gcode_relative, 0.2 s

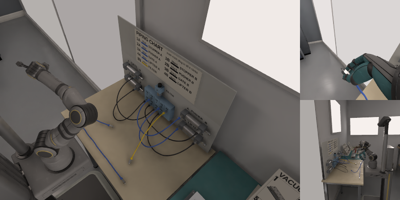R 199 364 326, -35 55 -76, 87 49 -4, 8, tips 13 30 104, 19 50 105, 4 50 105. Base. Camera 108 -642 1058, 43 50 -75, 76 -65 1

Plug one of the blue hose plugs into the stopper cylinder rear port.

G91 G1 X20.3 Y-1.0 Z-4.5 A-0.8 B1.1 C-6.1 S0.0
